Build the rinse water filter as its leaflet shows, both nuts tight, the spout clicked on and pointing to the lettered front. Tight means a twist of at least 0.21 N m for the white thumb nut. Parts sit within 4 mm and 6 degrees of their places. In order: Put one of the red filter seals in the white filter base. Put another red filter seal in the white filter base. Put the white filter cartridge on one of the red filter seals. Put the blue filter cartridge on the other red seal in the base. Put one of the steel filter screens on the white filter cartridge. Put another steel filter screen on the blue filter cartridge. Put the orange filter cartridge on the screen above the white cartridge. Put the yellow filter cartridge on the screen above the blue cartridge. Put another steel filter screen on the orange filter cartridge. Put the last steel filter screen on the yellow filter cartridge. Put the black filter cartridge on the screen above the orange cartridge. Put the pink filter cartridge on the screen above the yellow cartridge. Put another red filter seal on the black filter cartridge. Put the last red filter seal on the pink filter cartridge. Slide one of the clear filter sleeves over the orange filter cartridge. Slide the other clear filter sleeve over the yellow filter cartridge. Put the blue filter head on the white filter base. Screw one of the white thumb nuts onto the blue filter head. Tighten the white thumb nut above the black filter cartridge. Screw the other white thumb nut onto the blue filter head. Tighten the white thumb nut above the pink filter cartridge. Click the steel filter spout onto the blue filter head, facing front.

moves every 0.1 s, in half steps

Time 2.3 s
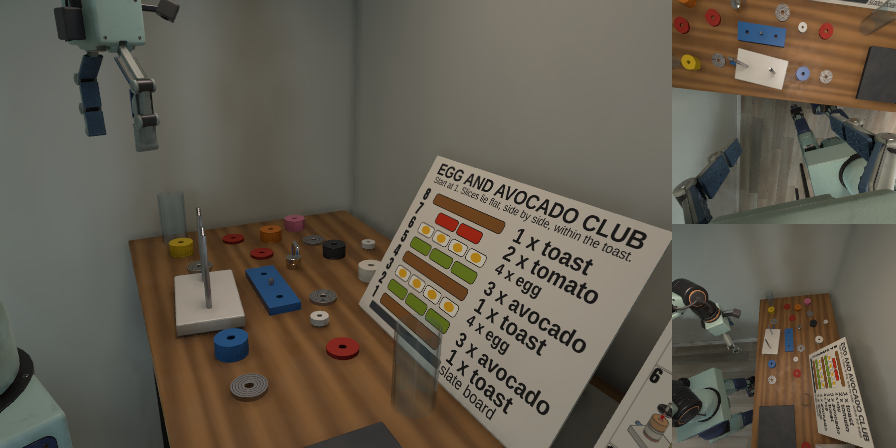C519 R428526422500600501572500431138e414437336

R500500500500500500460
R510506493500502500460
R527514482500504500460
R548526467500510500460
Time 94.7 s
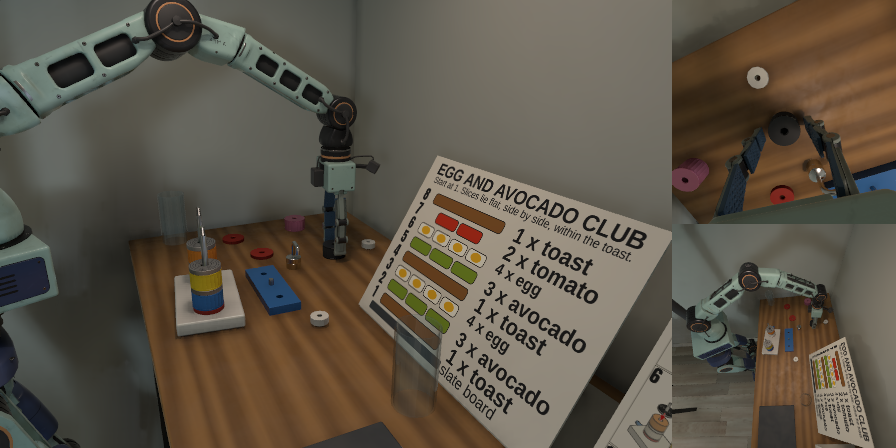C519 R500598516500600500530500405068e430490479

R500510500
hold
R500500500
hold
R500500500502500500470
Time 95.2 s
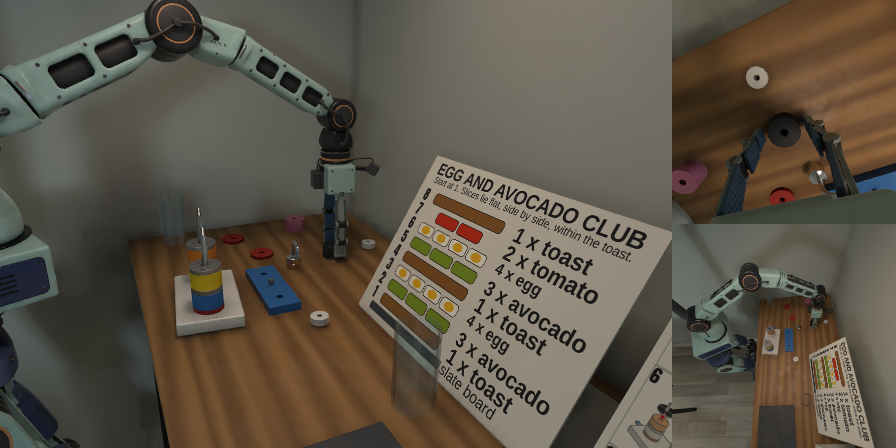C519 R500599516500600500530500405068e430490479

R500500500
hold
hold
hold
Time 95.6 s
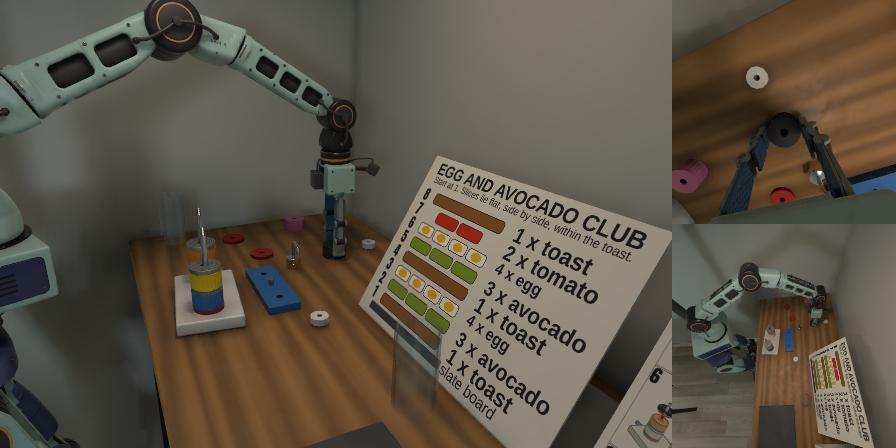C519 R500599516500600501530501405050e430490479

hold
hold
hold
R498480498
R494458494
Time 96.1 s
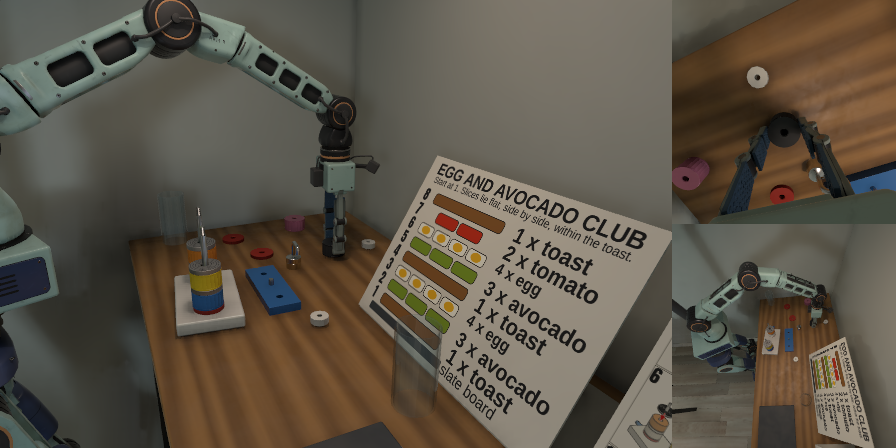C519 R499596516500600501530501405050e429489478

R485430489
R475414482
R458410467
R440418452
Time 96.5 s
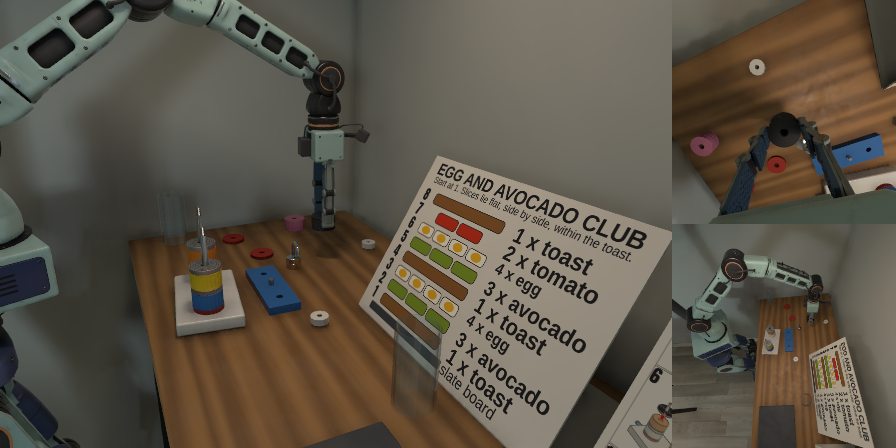C519 R492579510501600501530501405050e422474474

R426432441
R417446436
R413454432
R413454432
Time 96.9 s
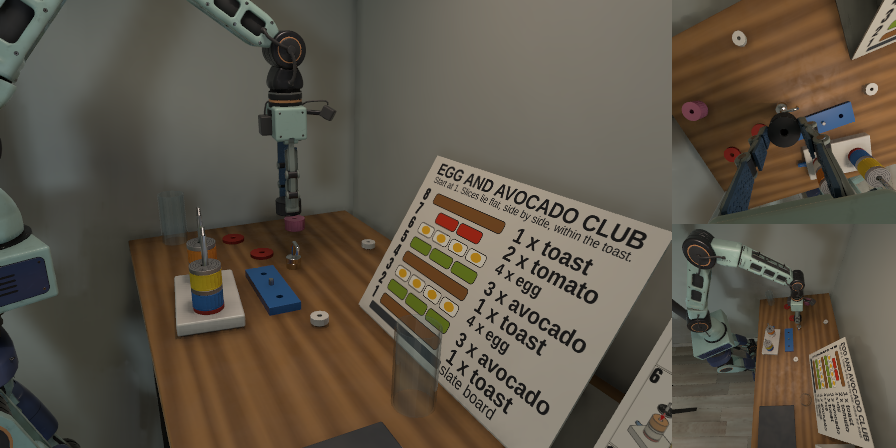C519 R474566496501600501530501405050e407455463

R411454430
R413454432
R411454432
R413456432
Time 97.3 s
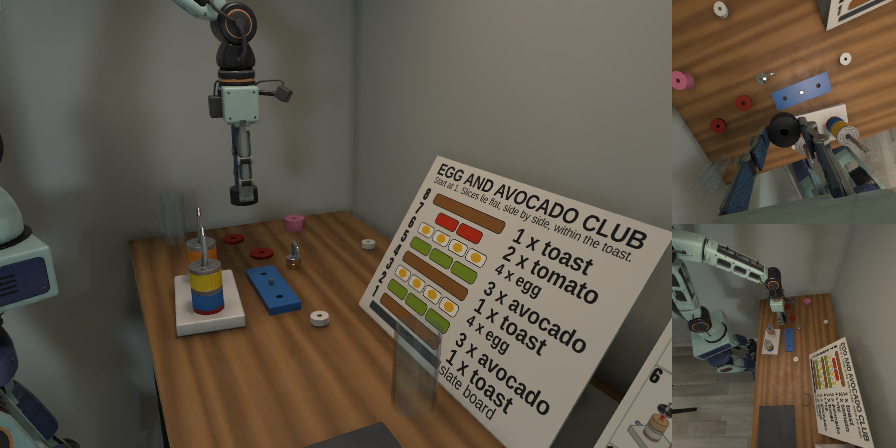C519 R455556481501600501530501405050e389442447

R419468436
R428480443
R447494458
R464502470
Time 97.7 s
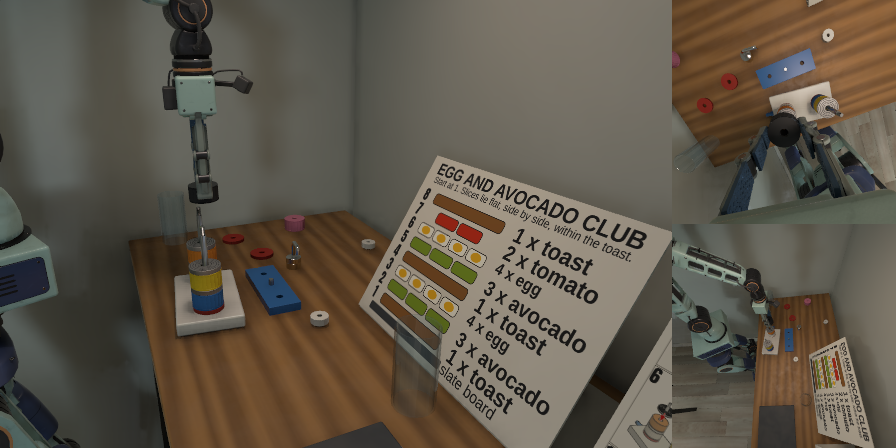C519 R442552470501600501530501405050e375438432

R481502485
hold
hold
hold
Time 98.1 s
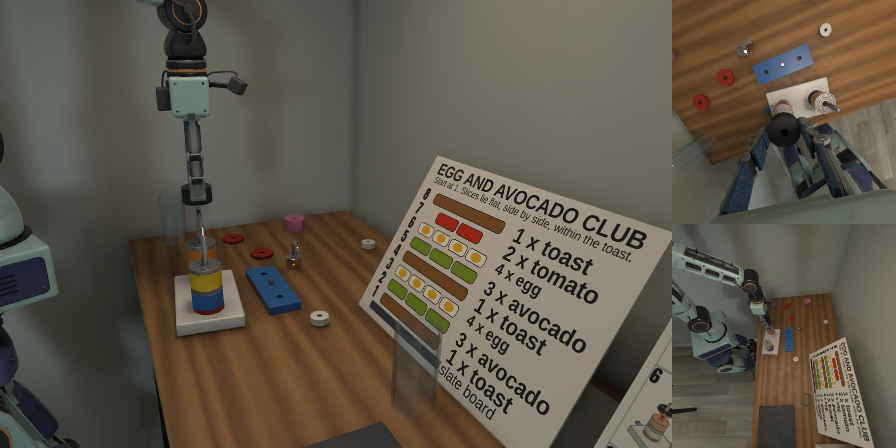C519 R440553468500600500530500405050e374437430

R500502500
R500508502
R500514504
R500516504
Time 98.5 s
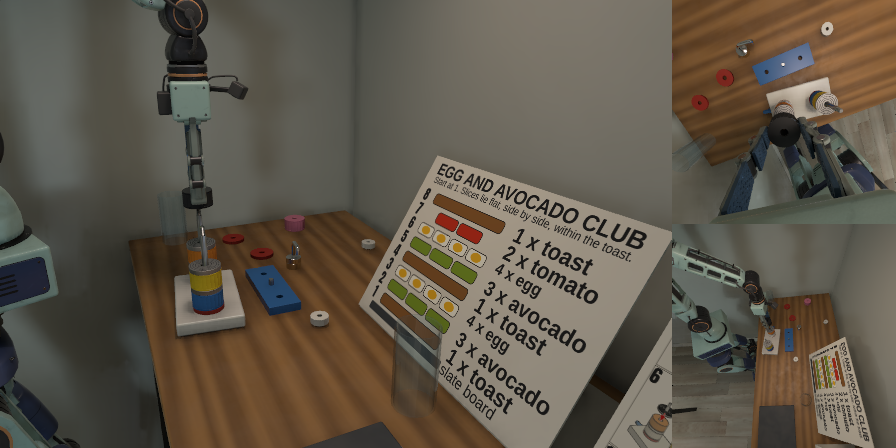C519 R440555469500600500530500405050e375438431

R500518500
R500522500
R500526500
R500532500
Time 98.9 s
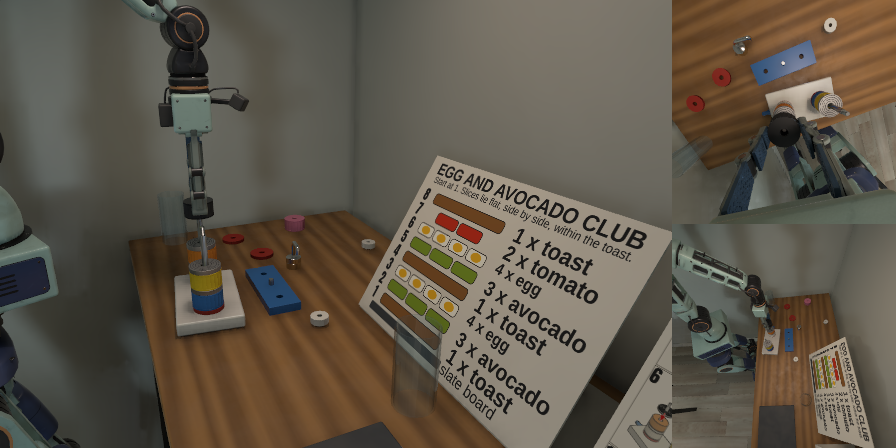C519 R440560469500600500530500405050e377438434

R500538500
R500542500
R498546500
R500538502500500500500
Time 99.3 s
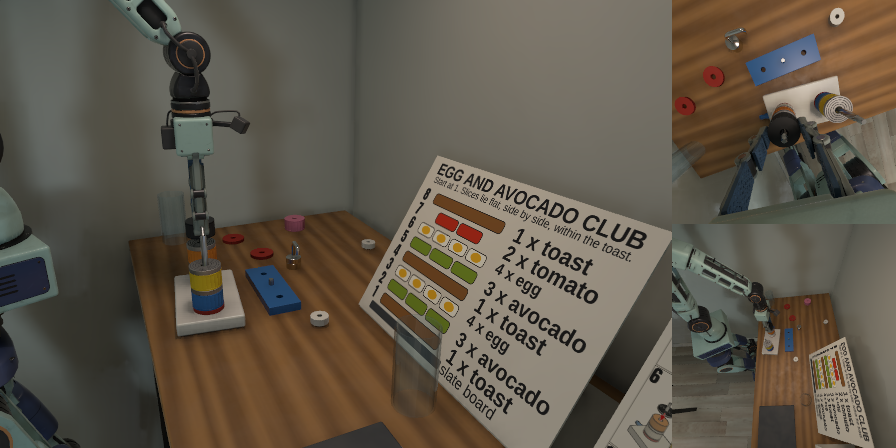C519 R439570469500600500530500405050e382439439

R500526500
R500512500
R500502500
hold
hold
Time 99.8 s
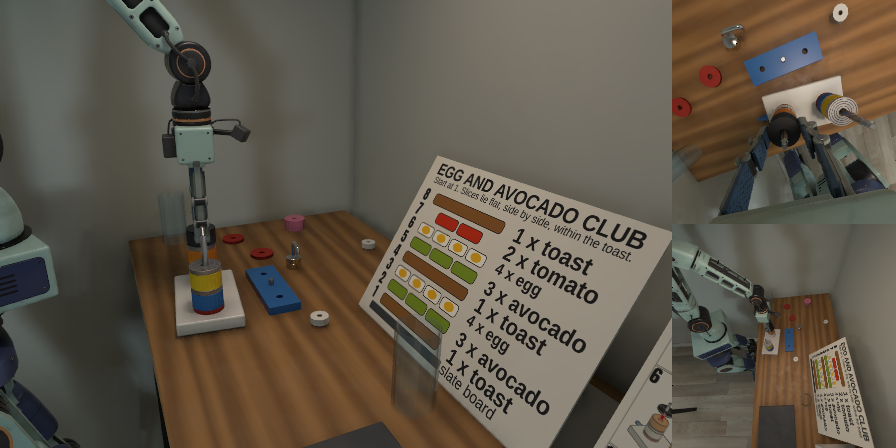C519 R440572469500600500530500405050e384440441

R500500500500500500518
hold
hold
hold
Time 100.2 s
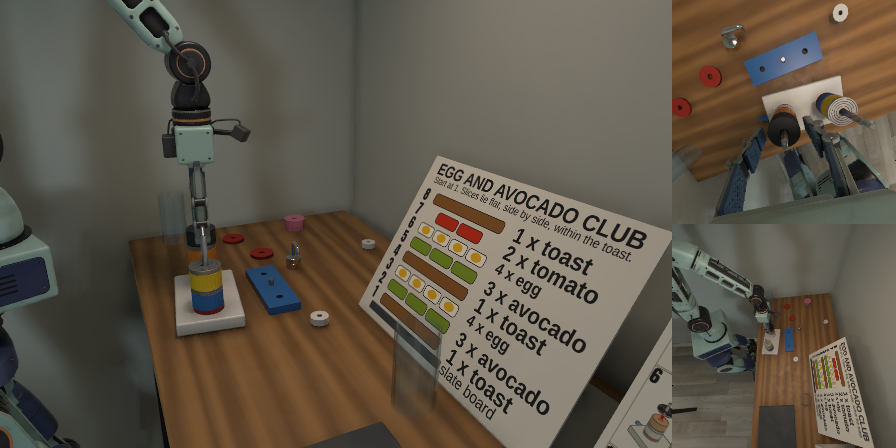C519 R440572469500600500530500405068e384440441

hold
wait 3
R505480508
R515462519
R535464548
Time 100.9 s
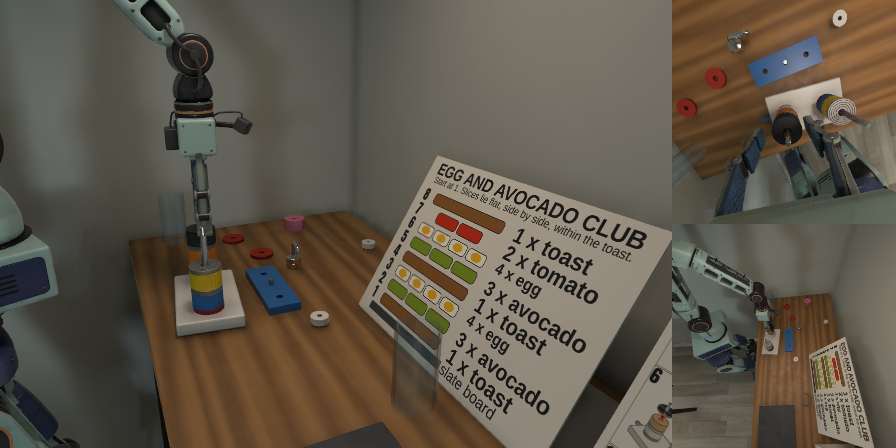C519 R441568471500600500530500405068e382440440

R553482574
R565504596498498500500
R566520604
R560530606
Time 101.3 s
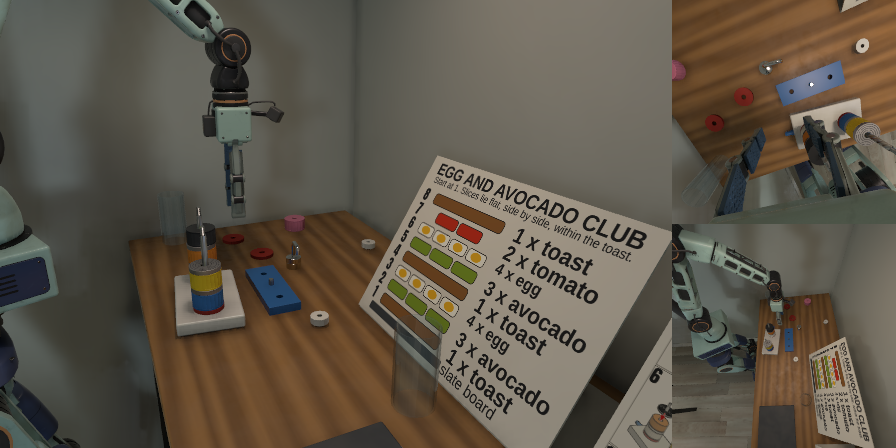C519 R452567487499600499531499405068e393446454

R558534610502498498500
R552534615
R548534617502498498500
R543534619
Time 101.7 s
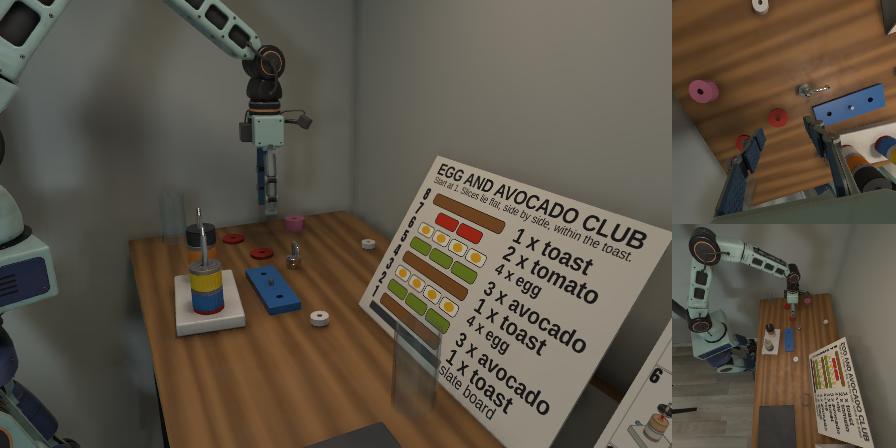C519 R465575515499600499532499405068e405459471

R537536620502498498500
R533536620502496498500
R526536618
R520536615
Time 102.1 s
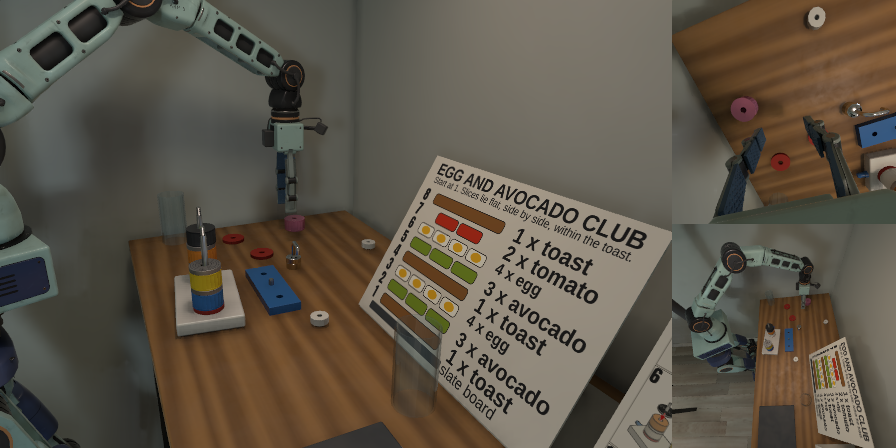C519 R472583541499600499534499406068e413479487

R516534605
R511530575
R508526550
R504514526
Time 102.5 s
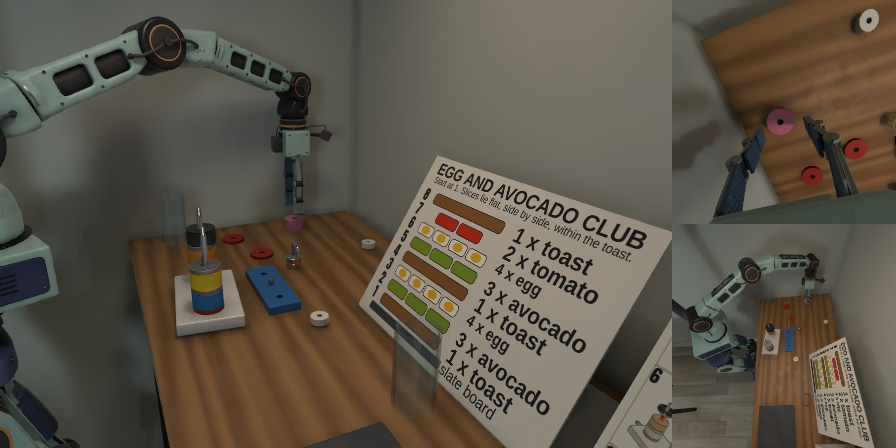C519 R474589559500600499534499406068e417499496

hold
hold
R502498500502498500500
hold
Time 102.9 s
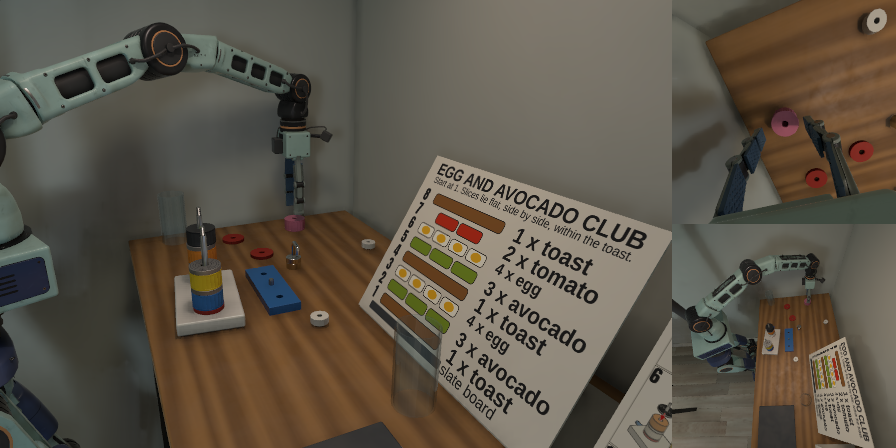C519 R474590560500600500535500406068e417499496

hold
R500514498
R500528496
R500538496
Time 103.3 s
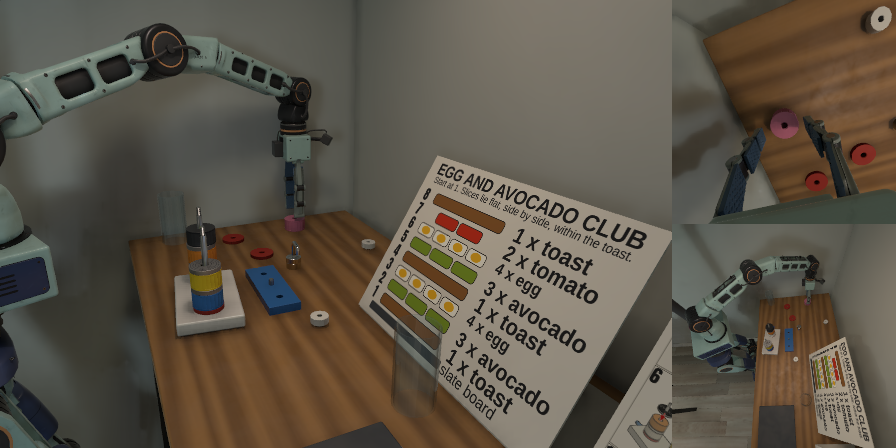C519 R474592559500600500535500406068e417500496

R500536498
R500528500
R500518500
R500510500
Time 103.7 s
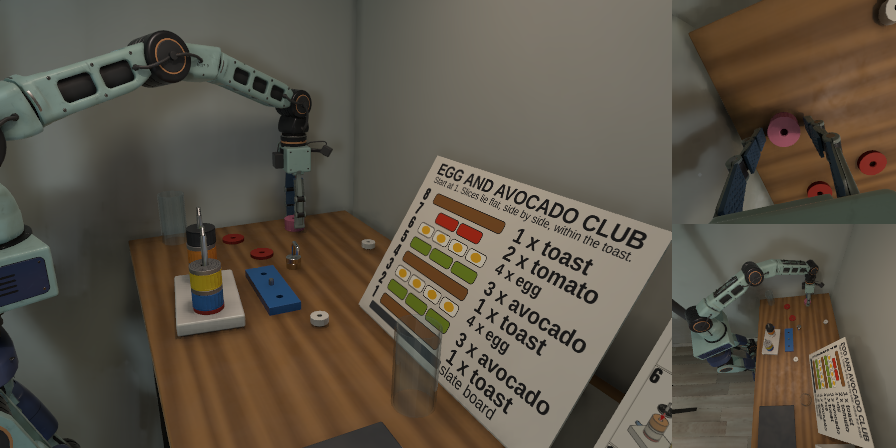C519 R474599559500600500535500406068e418503496

hold
hold
hold
R500500500500500500470
hold
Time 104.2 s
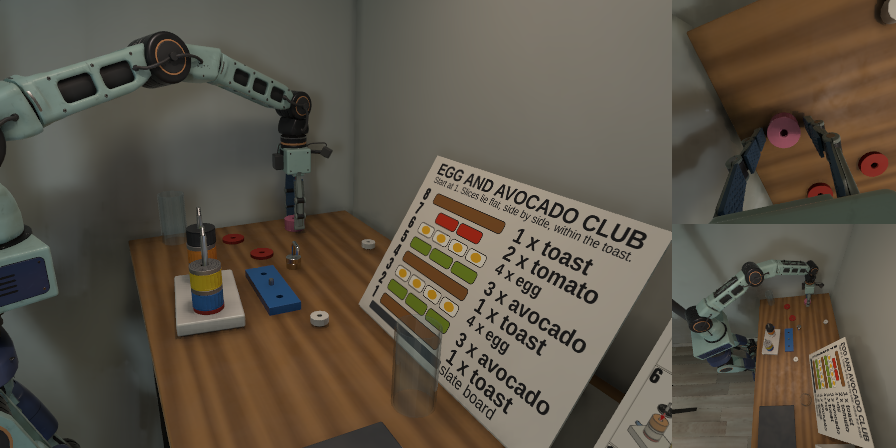C519 R474600559500600500535500406066e418503497

hold
hold
hold
hold
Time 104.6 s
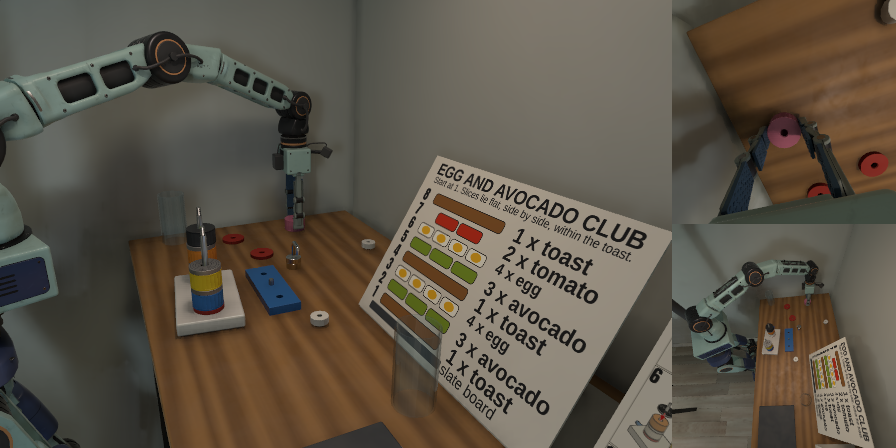C519 R474600559500600500535500406050e418503497

hold
hold
R497480492
R494458478
R489436455
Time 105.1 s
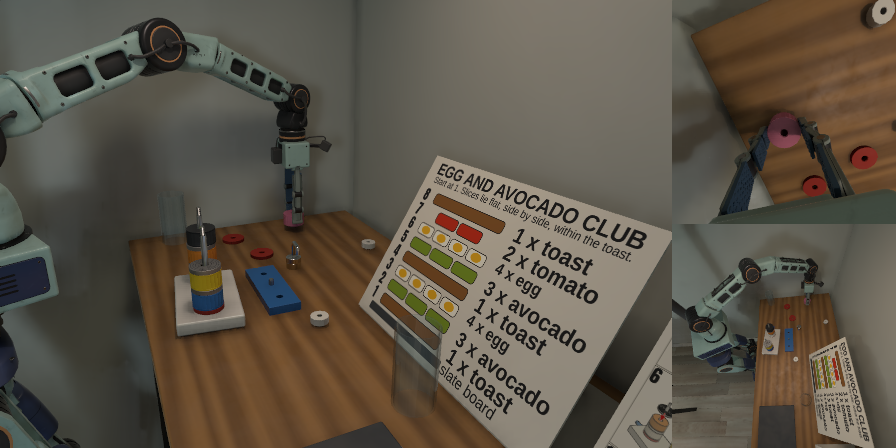C519 R474595557500600500535500406050e417497495

R483428431
R480424413498502500500
R477428403
R474440394498502502500
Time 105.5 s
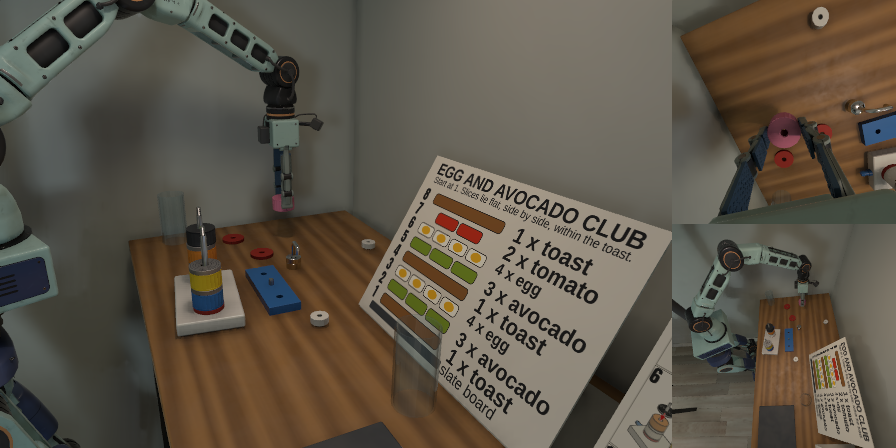C519 R469578537501600501534501406050e410473484

R474452384
R471462380498502502500
R472466384
R472464384
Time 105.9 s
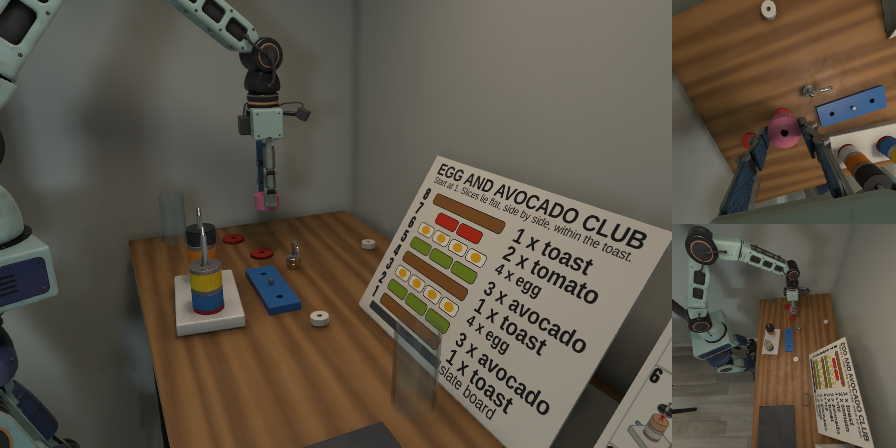C519 R463569511501600501533501406050e402456468

R471464380498502502500
R471464380
R472464382496502502500
R474464384
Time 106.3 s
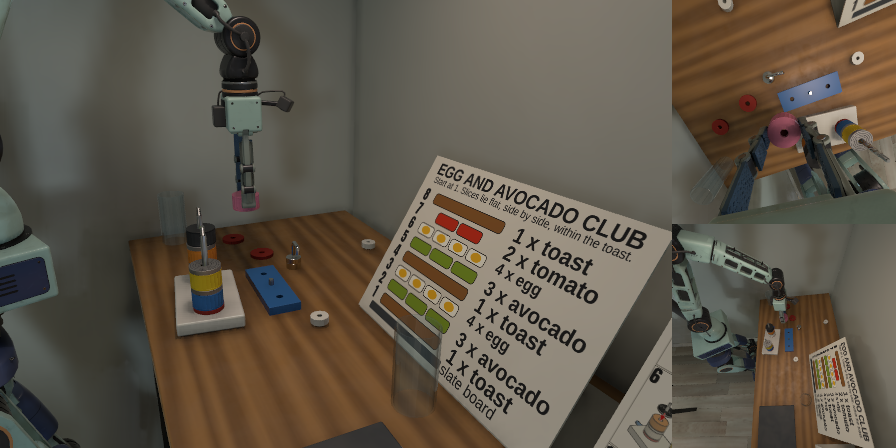C519 R457562488501600501532501405050e392444451

R474466384498502502500
R472464382
R472466384498502500500
R474474390
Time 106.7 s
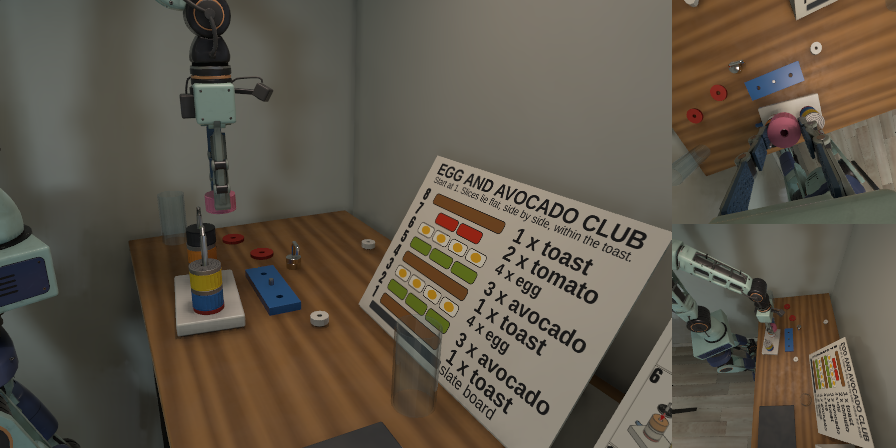C519 R450554459501600501531501405050e380439435

R479484403
R485494425498502502500
R490500449
R496502472
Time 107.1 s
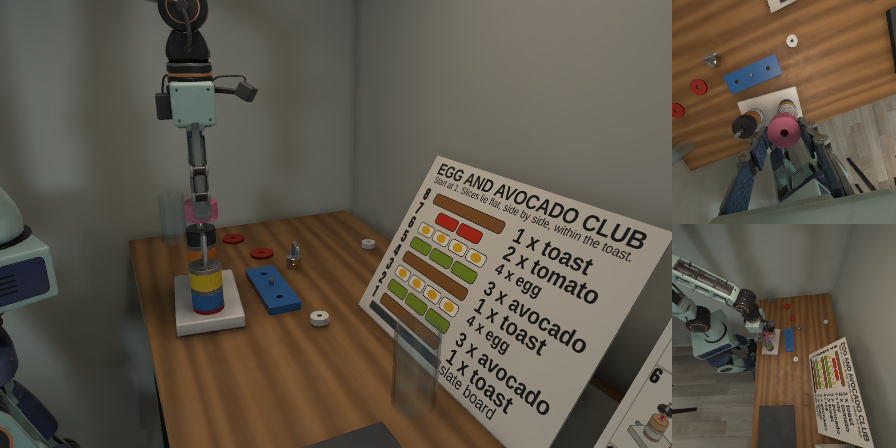C519 R447553444500600501530500405050e374437427

hold
hold
hold
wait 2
R500506498
